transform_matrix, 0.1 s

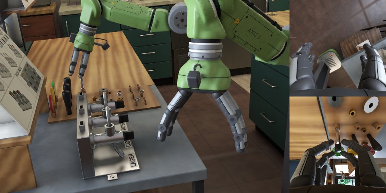R 669 -342 110, 39 0 -92, 1 100 0, 18, tips 18 -17 147, 18 17 147, -18 17 147, -18 -17 147. L 422 359 169, 11 16 -98, 84 -54 0, 126, tips 18 74 147, 18 -74 147, -18 -74 147, -18 74 147. Base. Camera 607 924 501, -13 -92 -38, -98 17 -7
right matrix: -0.922 0.005 0.387 0.669 0.004 1.000 -0.004 -0.342 -0.387 -0.002 -0.922 0.110; gripper: 0.018; thumb: 0.018 -0.017 0.147; index: 0.018 0.017 0.147; middle: -0.018 0.017 0.147; ring: -0.018 -0.017 0.147
left matrix: 0.531 0.840 0.107 0.422 0.824 -0.542 0.164 0.359 0.196 0.002 -0.981 0.169; gripper: 0.126; thumb: 0.018 0.074 0.147; index: 0.018 -0.074 0.147; middle: -0.018 -0.074 0.147; ring: -0.018 0.074 0.147
base: 0.000 0.000 0.000

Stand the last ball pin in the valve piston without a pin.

right matrix: -0.922 0.005 0.387 0.668 0.004 1.000 -0.004 -0.341 -0.387 -0.002 -0.922 0.105; middle: -0.018 0.018 0.147; ring: -0.018 -0.017 0.146
left matrix: 0.531 0.840 0.108 0.422 0.824 -0.542 0.163 0.359 0.195 0.002 -0.981 0.169
